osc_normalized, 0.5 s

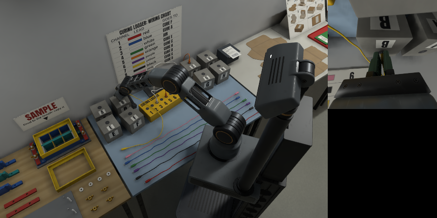R 693 -154 128, 48 -18 -86, 34 94 -1, 10. Base. Camera 79 667 1242, 24 -57 -78, -94 -34 -4

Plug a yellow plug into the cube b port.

[-0.001, 0.000, -0.066, 0.000, 0.000, 0.000, 1.00, 0.000, 0.000, 0.000]
